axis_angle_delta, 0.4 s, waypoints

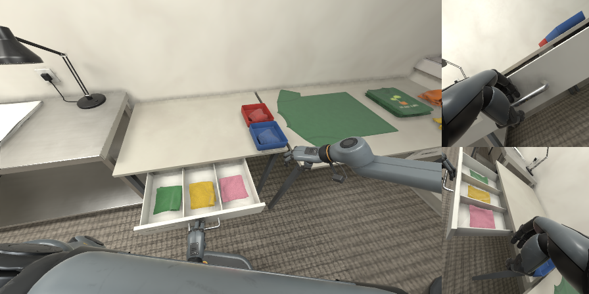R 508 -269 939, 15 -3 -99, 43 90 4, 32, tips 16 23 123, 26 72 125, 6 72 125, -13 40 67. L 265 107 717, 59 2 -81, -78 -23 -58, 27, tips 17 -25 123, 26 -69 125, 6 -68 124, -13 -40 67. Base. Head 6 50. Camera 126 8 1486, 64 7 -77, 10 -99 0

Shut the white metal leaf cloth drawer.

right position: 0.0 0.0 0.0; rotation: -0.66 0.74 0.17 0.2; gripper: 3.2; thumb: 0.0 0.0 0.0; index: 0.0 0.0 0.0; middle: 0.0 -0.1 0.0; ring: 0.0 0.0 0.0
left position: 0.1 0.0 0.0; rotation: -0.06 0.85 -0.52 0.1; gripper: 1.6; thumb: 0.0 -0.6 0.0; index: 0.0 0.7 0.0; middle: 0.0 0.5 0.0; ring: 0.0 0.0 0.0
base: 0.0 0.0 0.1
